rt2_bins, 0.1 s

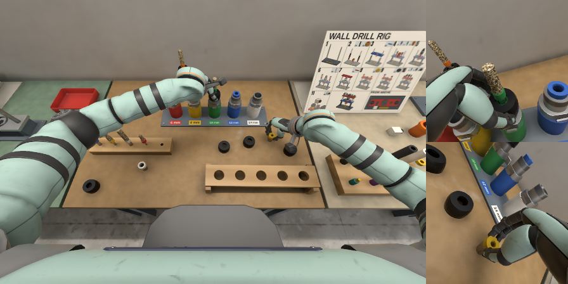R 445 -228 837, 0 0 -100, 87 50 0, 17, tips 14 24 104, 20 53 106, 6 55 105. L 575 -3 924, 13 -45 -89, -96 -27 0, 37, tips 12 -12 104, 20 -61 106, 5 -62 105. Base. Head 0 56. Camera 106 -1 1395, 49 0 -87, 0 -100 0

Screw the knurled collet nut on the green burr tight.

0 128 128 128 128 128 128 248 128 128 128 128 128 128 128 128 128 128 128 128 127 128 120 184 128 128 128 128 128 128 128 128 128 128 128 128 128 128
